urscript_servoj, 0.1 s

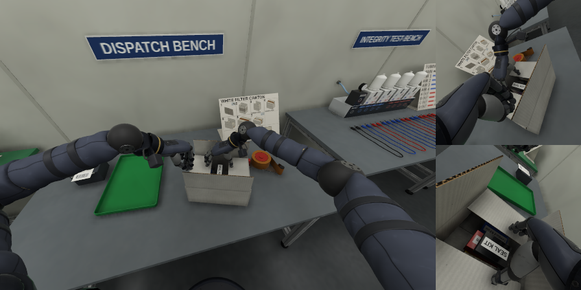R joints 74 11 -82 61 102 -61 -51, 585 57 890, 0 0 -100, -3 100 0, 96, tips 15 -9 123, 21 105 124, 4 106 125, -12 106 121, -28 104 102. L joints 65 66 -62 130 73 -58 26, 454 155 1015, 4 -15 -99, -77 63 -12, 0, tips 15 -42 123, 22 -51 126, 4 -50 125, -12 -51 122, -28 -53 109. Torso joints 692. Base. Head 7 41. Camera 133 10 1411, 75 9 -66, 12 -99 0
servoj([1.2955, 0.1939, -1.4232, 1.0642, 1.7773, -1.0636, -0.8899]) # right
rq_move(0) # right
set_thumb([0.015, -0.009, 0.123]) # right
set_index([0.021, 0.105, 0.124]) # right
set_middle([0.004, 0.106, 0.125]) # right
set_ring([-0.012, 0.106, 0.121]) # right
set_little([-0.028, 0.104, 0.102]) # right
servoj([1.1413, 1.1468, -1.0765, 2.2615, 1.2769, -1.0116, 0.4505]) # left
rq_move(255) # left
set_thumb([0.015, -0.042, 0.123]) # left
set_index([0.022, -0.051, 0.126]) # left
set_middle([0.004, -0.050, 0.125]) # left
set_ring([-0.012, -0.051, 0.122]) # left
set_little([-0.028, -0.053, 0.109]) # left
set_torso([0.692])
set_base([0.000, 0.000, 0.0000])
set_head([0.1199, 0.7195])

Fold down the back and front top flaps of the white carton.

servoj([1.2921, 0.1930, -1.4249, 1.0585, 1.7768, -1.0631, -0.8922]) # right
set_thumb([0.016, -0.008, 0.123]) # right
set_index([0.021, 0.106, 0.124]) # right
set_middle([0.004, 0.107, 0.125]) # right
set_ring([-0.012, 0.107, 0.121]) # right
servoj([1.2014, 1.0361, -1.1235, 2.3403, 1.1226, -1.2234, 0.7499]) # left
set_thumb([0.015, -0.044, 0.123]) # left
set_index([0.021, -0.049, 0.125]) # left
set_base([0.000, 0.000, 0.0002])
